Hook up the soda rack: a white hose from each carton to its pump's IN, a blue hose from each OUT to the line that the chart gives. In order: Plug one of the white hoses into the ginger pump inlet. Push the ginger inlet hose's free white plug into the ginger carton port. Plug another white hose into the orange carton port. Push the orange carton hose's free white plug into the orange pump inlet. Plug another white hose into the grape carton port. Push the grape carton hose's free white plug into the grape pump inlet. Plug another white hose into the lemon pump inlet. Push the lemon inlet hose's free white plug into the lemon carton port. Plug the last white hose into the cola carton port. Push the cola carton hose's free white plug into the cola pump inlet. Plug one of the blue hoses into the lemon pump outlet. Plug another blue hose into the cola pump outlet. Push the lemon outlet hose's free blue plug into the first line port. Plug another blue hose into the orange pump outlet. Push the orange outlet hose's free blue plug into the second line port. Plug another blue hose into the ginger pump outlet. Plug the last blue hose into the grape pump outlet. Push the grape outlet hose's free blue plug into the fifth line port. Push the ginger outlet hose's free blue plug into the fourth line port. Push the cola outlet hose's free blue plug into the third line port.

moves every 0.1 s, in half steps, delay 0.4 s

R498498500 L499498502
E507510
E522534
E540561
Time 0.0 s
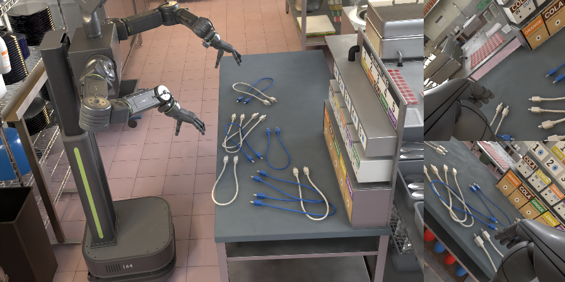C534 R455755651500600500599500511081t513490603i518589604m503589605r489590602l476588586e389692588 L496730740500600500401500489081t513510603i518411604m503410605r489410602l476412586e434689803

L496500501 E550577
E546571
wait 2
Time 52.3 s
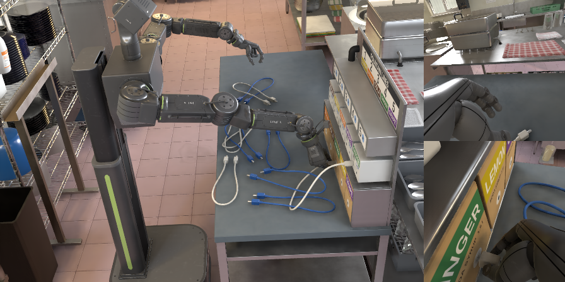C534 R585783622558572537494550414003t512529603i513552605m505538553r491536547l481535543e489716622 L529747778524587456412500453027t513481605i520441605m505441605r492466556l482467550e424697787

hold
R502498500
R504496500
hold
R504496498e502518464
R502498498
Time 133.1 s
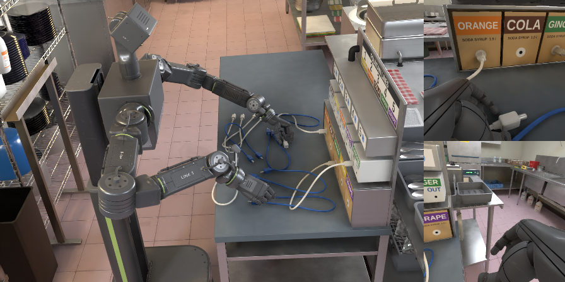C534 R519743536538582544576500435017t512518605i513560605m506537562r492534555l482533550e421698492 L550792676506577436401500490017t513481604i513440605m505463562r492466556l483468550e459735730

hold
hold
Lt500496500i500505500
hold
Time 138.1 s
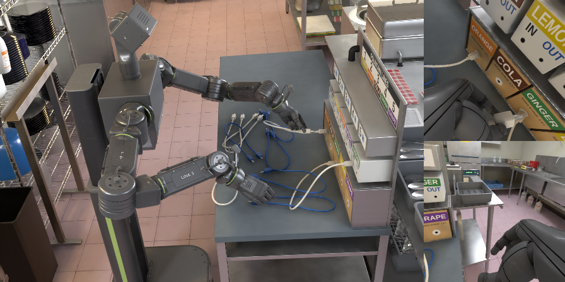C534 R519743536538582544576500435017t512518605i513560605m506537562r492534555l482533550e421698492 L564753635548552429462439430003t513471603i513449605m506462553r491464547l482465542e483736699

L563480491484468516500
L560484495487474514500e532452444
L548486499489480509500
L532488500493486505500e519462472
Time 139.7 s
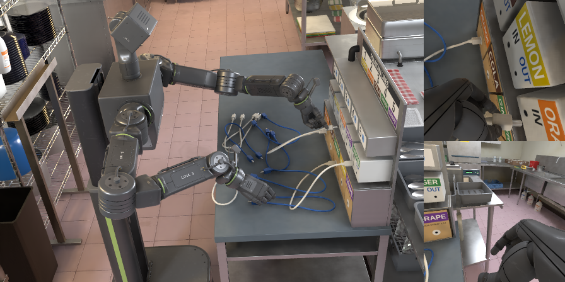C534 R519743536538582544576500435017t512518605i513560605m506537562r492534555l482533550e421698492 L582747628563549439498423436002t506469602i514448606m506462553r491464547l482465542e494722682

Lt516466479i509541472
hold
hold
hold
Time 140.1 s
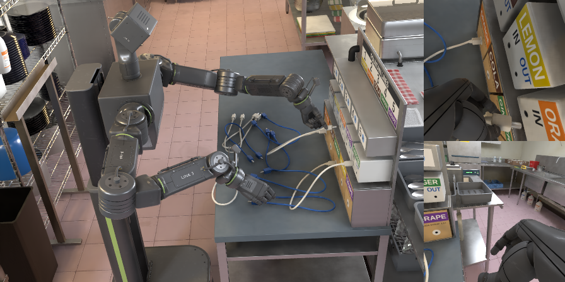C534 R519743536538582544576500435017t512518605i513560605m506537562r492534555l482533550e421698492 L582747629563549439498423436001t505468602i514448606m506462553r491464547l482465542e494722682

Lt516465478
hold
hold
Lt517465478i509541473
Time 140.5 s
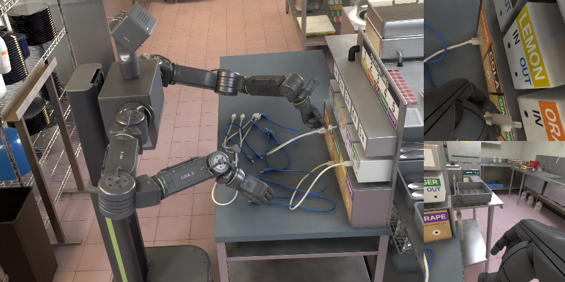C534 R519743536538582544576500435017t512518605i513560605m506537562r492534555l482533550e421698492 L582747629563549439498423436001t505469602i514448606m506462553r491464547l482465542e494722682

hold
hold
hold
hold
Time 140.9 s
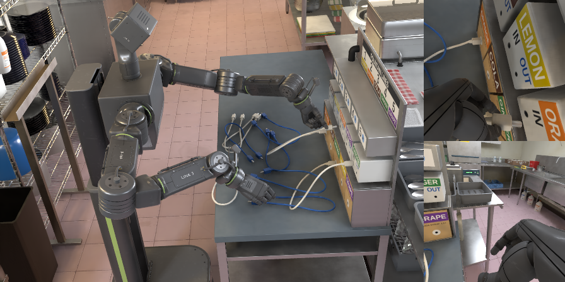C534 R519743536538582544576500435017t512518605i513560605m506537562r492534555l482533550e421698492 L582747629563549439498423436001t506469602i514448606m506462553r491464547l482465542e494722682

Lt500467479i511542472
Lt493471482i511542471
Lt490474484i511542471
Lt489474484i511543470
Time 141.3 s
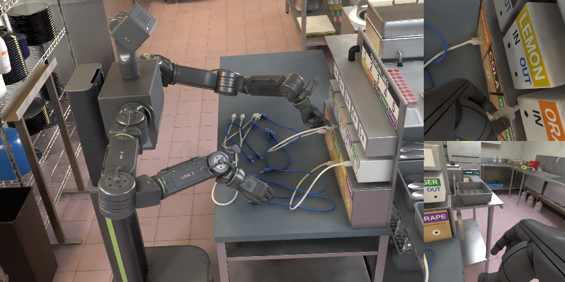C534 R519743536538582544576500435017t512518605i513560605m506537562r492534555l482533550e421698492 L582747629563549439498423436000t523467602i513447606m506462553r491464547l482465542e494722682

Lt488474484
Lt487474484
Lt486474484i510543469
hold
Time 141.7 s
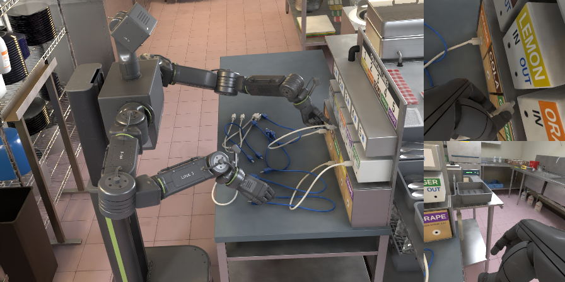C534 R519743536538582544576500435017t512518605i513560605m506537562r492534555l482533550e421698492 L582747629563549439498423436000t528463600i513448606m506462553r491464547l482465542e494722682

Lt486474484i510544470
Lt486474484i509545469
Lt489475485i510548467
Li510550465
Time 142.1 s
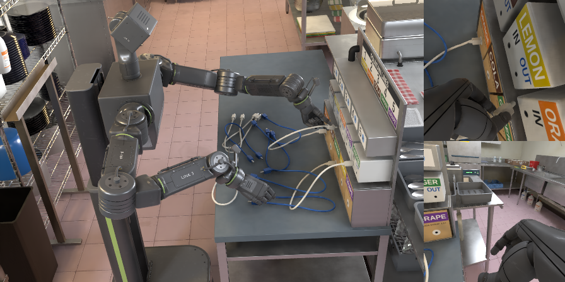C534 R519743536538582544576500435017t512518605i513560605m506537562r492534555l482533550e421698492 L582747629563549439498423436000t526464601i513446606m506462553r491464547l482465542e494722682

Lt505474486
Lt516475487i507543469
Lt524477489i503512492
Lt512486491i497488516
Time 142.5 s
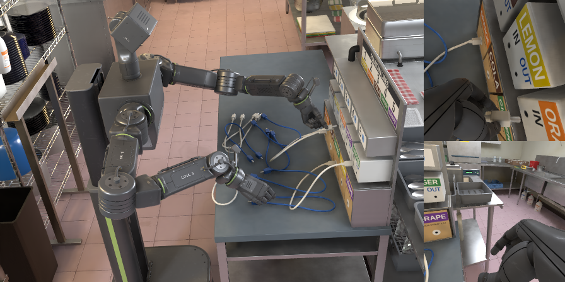C534 R519743536538582544576500435017t512518605i513560605m506537562r492534555l482533550e421698492 L582747629563549439498423436000t503464600i514445606m506462553r491464547l482465542e494722682

Lt504521512i493467525m500503507r500502506l500501506
Lt503520512i494473520m500503510r500502509l500502508
hold
Lt504507504
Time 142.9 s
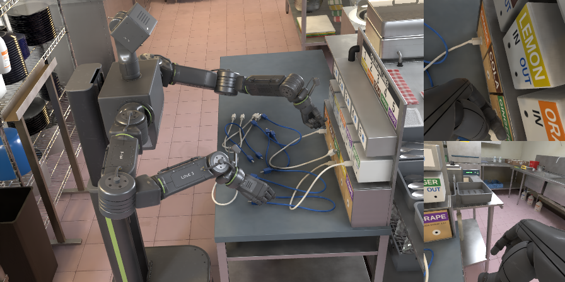C534 R519743536538582544576500435017t512518605i513560605m506537562r492534555l482533550e421698492 L582747629563549439498423436000t509447593i521487583m506460553r491464547l482465542e494722682

Lt505507504
Lt505506503i498491503
Lt507492496i502508496m500500498r500500499l501500499
Lt510477485i505521485m500500497r500500497l501500498
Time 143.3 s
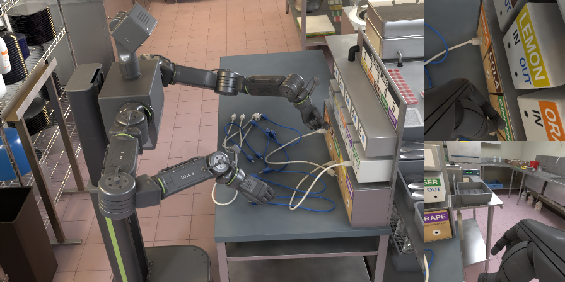C534 R519743536538582544576500435017t512518605i513560605m506537562r492534555l482533550e421698492 L582747629563549439498423436000t508457601i516468601m506463562r491466555l482467550e494722682

Lt511470478i507527477
Lt506496499i500500501m500500497r500500498l500500498
Lt506493498i500500501m500500498r500500498l500500498
Lt506495499i499498502r500500498l500500498
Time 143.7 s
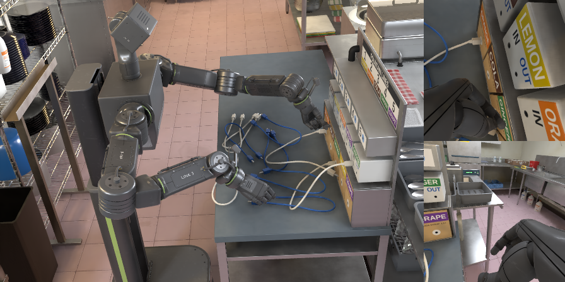C534 R519743536538582544576500435017t512518605i513560605m506537562r492534555l482533550e421698492 L582747629563549439498423436000t508456601i516469601m506463562r491466555l482467550e494722682

Lt506501501i499496502r500499498l500499499
Lt505499500i500499500m500501499r500499499l500499499
hold
Lt505499500i499498501
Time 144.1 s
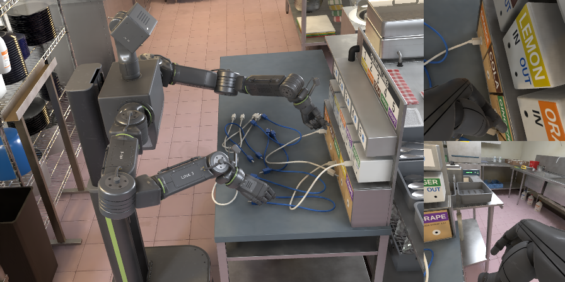C534 R519743536538582544576500435017t512518605i513560605m506537562r492534555l482533550e421698492 L582747629563549439498423436000t508451599i517474598m505461560r491466552l482467547e494722682

Lt505505503i498490506m500502499r500500501l500500501
Lt505507504i498487507m500502500r500500502
Lt506508504i499488506m500502500r500501502l500501502
Lt506509504i498487505m500502500r500501503l500501502
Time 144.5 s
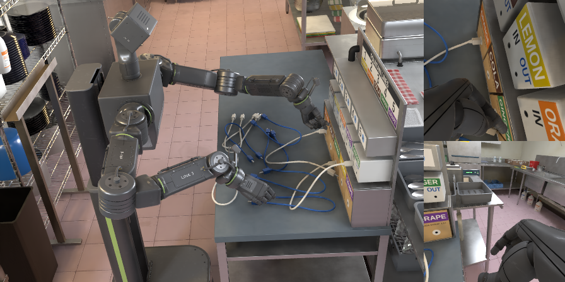C534 R519743536538582544576500435017t512518605i513560605m506537562r492534555l482533550e421698492 L582747629563549439498423436000t508452599i517475597m505461560r492465551l482466546e494722682

Lm500501501l500501502
Lm500501501r500500502
Lt512467475i507528476m500500497r500500498l501499498
L496498502t512467476i507527477m500500498l501499498
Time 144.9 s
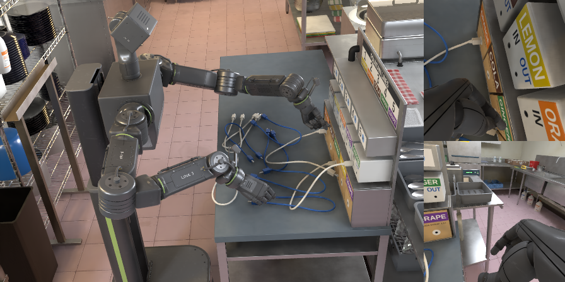C534 R519743536538582544576500435017t512518605i513560605m506537562r492534555l482533550e421698492 L582747629563549439498423436000t507457602i516467602m505463561r492466553l482467548e494722682

L486498504504502500500t509477484i504518486l501500499e501494510
L474498505508506499500t505498500i498493505m500501500r500500501l500500501e501488524
L457500507516514500500t504519507i495473512m500501501e499484540
L441504509522520499500t504517507i496476512r500500502l500500502e498482549
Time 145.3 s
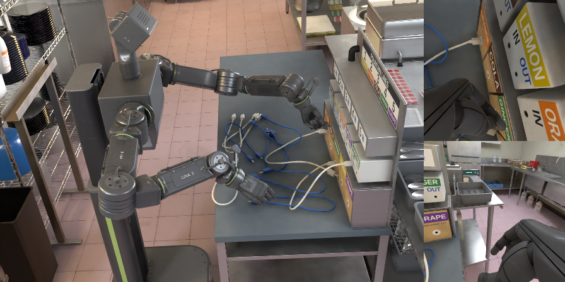C534 R519743536538582544576500435017t512518605i513560605m506537562r492534555l482533550e421698492 L582747629563549439498423436000t508452599i517475597m505462560r492466553l482467548e494722682

L437512509528524501500t501518505i496475509m500501500r500500502e498480549
L439522509530524501500t501512503i497484505m500502502e499476542
L449536510530524503500t501518504i497479505l500500501e500474532
L457550513530524503500t506512503i498488503e499476526
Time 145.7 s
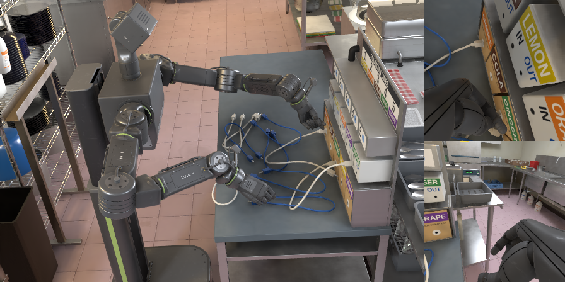C534 R519743536538582544576500435017t512518605i513560605m506537562r492534555l482533550e421697492 L576747629560553440494428431000t509457601i516467600m505461561r492466554l482467548e494720688

L465560514530526503500t505511502i499490501e500480518
L468566516530526501500t503503500i499498500e500484514
L472566515530526501500t501507500i499493500
L472564515530524501500t500501500i500499500
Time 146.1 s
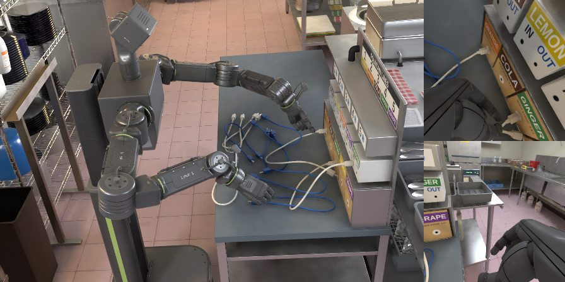C534 R519743536538582544576500435017t512518605i513560605m506537562r492534555l482533550e421698492 L568751630553562442485439422000t509470604i513450605m505463562r492466555l482467550e493718693

L474564515530524501500t500505500i500495500
L473564513530524501500t500501500i500499500e498512498
L473562513528522501500t500504500i500496500
L473556511524520501500t500501500i500499500
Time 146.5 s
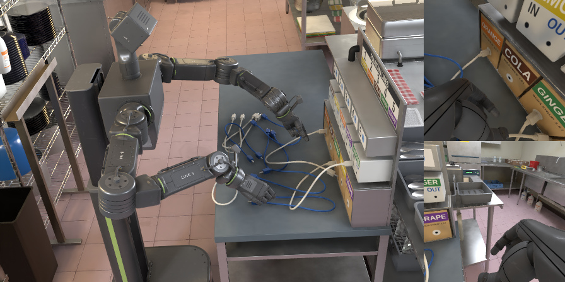C534 R519743536538582544576500435017t512518605i513560605m506537562r492534555l482533550e421698492 L564762633545571446474453416011t512477604i512444605m505463563r492466555l482467550e493715696

L477544509520516502500t500503500i500497500
L483532506516514500500
L491518505
hold
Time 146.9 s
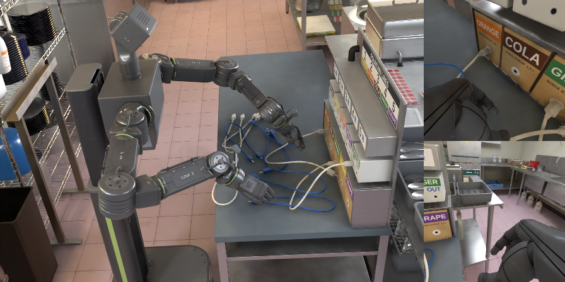C534 R519743536538582544576500435017t512518605i513560605m506537562r492534555l482533550e421698492 L559772635538579453463466413015t512480605i513441605m505463563r492466555l482467550e492717696

hold
hold
hold
L500502496
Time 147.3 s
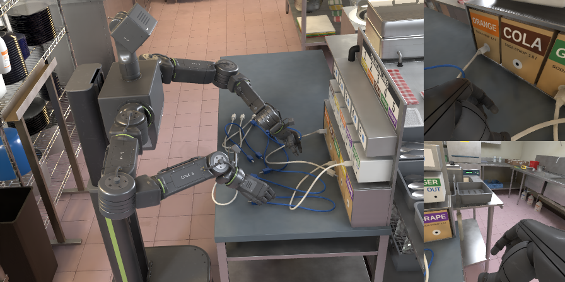C534 R519743536538582544576500435017t512518605i513560605m506537562r492534555l482533550e421698492 L557778636535583457457474414018t512482604i513439605m505463563r492466555l482467550e492719696

L503506490t501498500i500501500
L508512483t501499500
L512516479t501498500i500502500
L513520474t500495499i500505499m500500499
L515520474t500498500i500502500m500501500
L515520474t500495499i500505499m500500499
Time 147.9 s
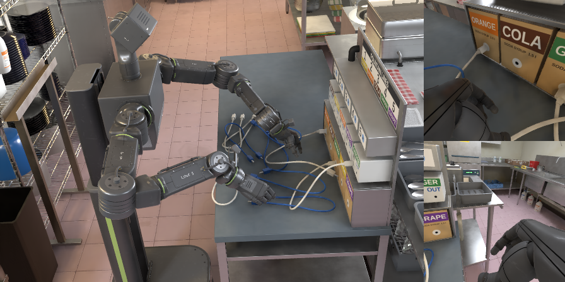C534 R519743536538582544576500435017t512518605i513560605m506537562r492534555l482533550e421698492 L557778635535583457457474414018t512482604i513439605m505463563r492466555l482467550e492719695

L515516476t500501500i499500500m500500501
L512512483500500500500i500499500e504502467
L507510487m500500501
hold
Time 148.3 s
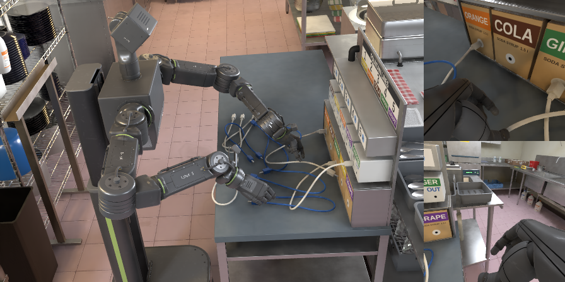C534 R519743536538582544576500435017t512518605i513560605m506537562r492534555l482533550e421698492 L559782631535584457457474414012t513478604i513443605m505464562r492466555l482467550e493721690

L500502498
hold
hold
hold
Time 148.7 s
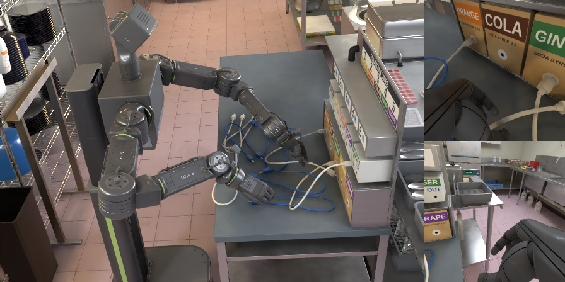C534 R519743536538582544576500435017t512518605i513560605m506537562r492534555l482533550e421698492 L562784628534584458457474414013t513479604i513442605m505464563r492466555l482467550e494722685

L498494502t500499500i500502500
L498492504t500496499i500504499m500500499
Lt500499500i500501500m500499500
Lt500497501i500503501
Li500502501
Lt500497500i500505500
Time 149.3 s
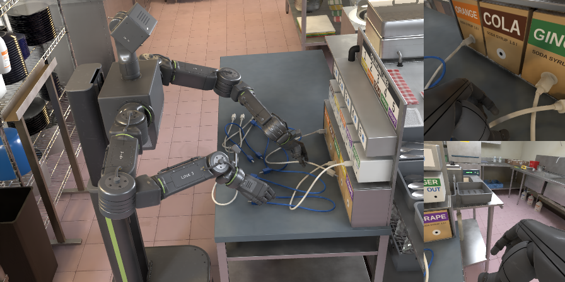C534 R519743536538582544576500435017t512518605i513560605m506537562r492534555l482533550e421698492 L562785627534584457457474414013t513479604i513443605m505464563r492466555l482467550e494722684

Lt500495500i500507500m500501500
Lt499495500
Lt500496500i501506500
Lt500495500i501507499
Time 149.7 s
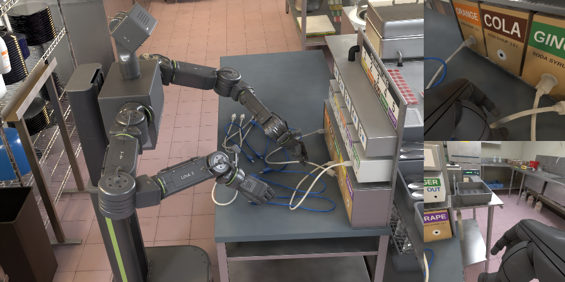C534 R519743536538582544576500435017t512518605i513560605m506537562r492534555l482533550e421698492 L562784628535584457457474414009t513476605i513446606m505463563r492466555l482467550e494722685

Lt500495500i501507499
Lt500495500i501506499
Lt500494499i501506498
Lt500493500i501504499
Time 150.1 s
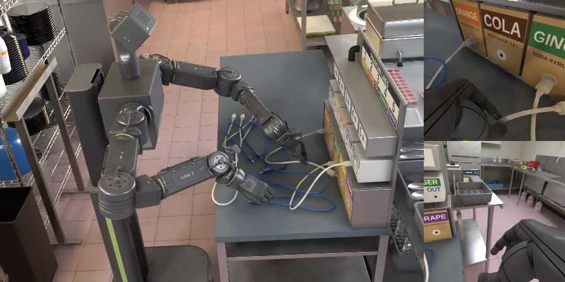C534 R519743536538582544576500435017t512518605i513560605m506537562r492534555l482533550e421698492 L562784628535584457457474414000t512471605i513452606m505464563r492466555l482467550e494722685

Lt500492497i501509497m500500499
Lt501486494i502516494m500500498r500500498l500500498
Lt502482492i504521491m500500497
Lm500500497r500500497
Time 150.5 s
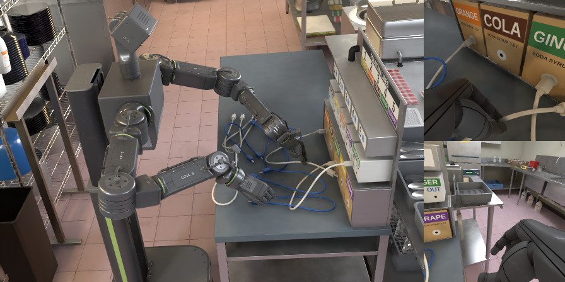C534 R519743536538582544576500435017t512518605i513560605m506537562r492534555l482533550e421698492 L562784628535584457457474414000t513469605i514455606m505464563r492466555l482467550e494722685

Li499517492m500500497l501500498
Lm500500497r500500498
Lr500500498l501500498
Lm500500498
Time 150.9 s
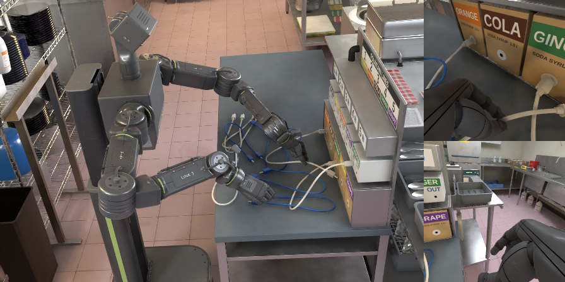C534 R519743536538582544576500435017t512518605i513560605m506537562r492534555l482533550e421698492 L562784628535584457457474414000t514467605i518457606m505464561r492466554l482467549e494722685

L496496504t502488496i502512495m500500501
Lt501499499i500501499m500500504r500500502l500500502
L495492507t501506500i499493500m500500505l500500503
L494492505t501507500i499492500m500500504
